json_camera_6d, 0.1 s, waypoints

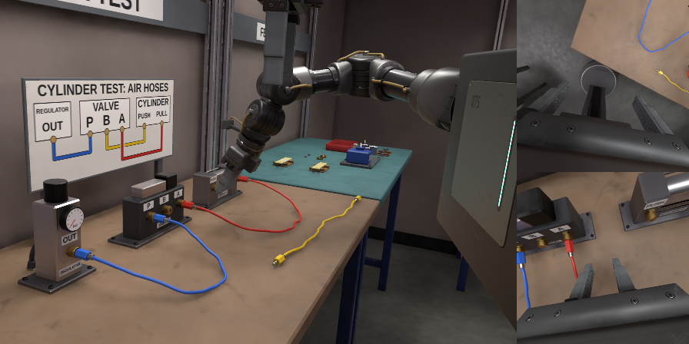R -86 36 1146, -49 79 38, 40 -19 90, 34. L 25 -117 538, -6 97 23, 16 -22 96, 110. Camera 403, 6 -97 -23
{"right": {"position": [-0.086, 0.036, 1.146], "rotation": [-0.776, -0.590, 0.225, 0.402, -0.186, 0.897], "gripper": 0.034}, "left": {"position": [0.025, -0.117, 0.538], "rotation": [-0.986, -0.094, 0.140, 0.157, -0.215, 0.964], "gripper": 0.110}}

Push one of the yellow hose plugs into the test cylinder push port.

{"right": {"position": [-0.040, 0.029, 1.185], "rotation": [-0.779, -0.586, 0.221, 0.397, -0.189, 0.898], "gripper": 0.034}, "left": {"position": [0.026, -0.118, 0.539], "rotation": [-0.986, -0.095, 0.140, 0.158, -0.215, 0.964], "gripper": 0.110}}
